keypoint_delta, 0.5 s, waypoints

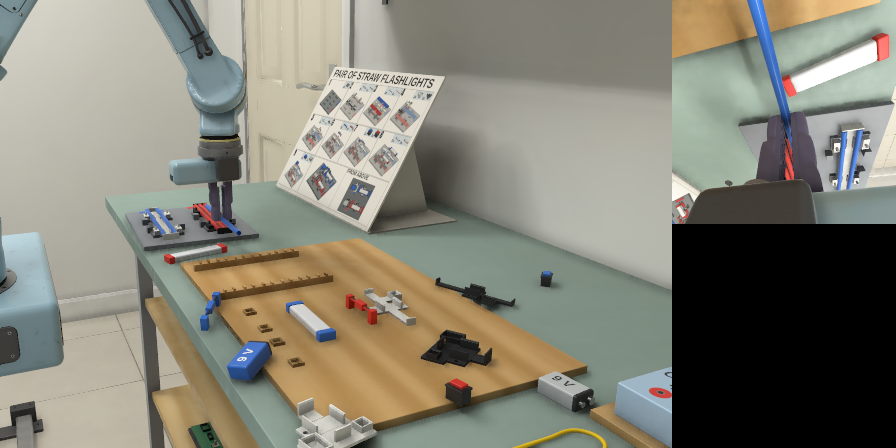R -178 271 1039, 1 100 0, -90 0 -43, 6. Base. Camera 333, 0 27 96, 100 0 0

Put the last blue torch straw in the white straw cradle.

R404502583493501497504501502 B500500500
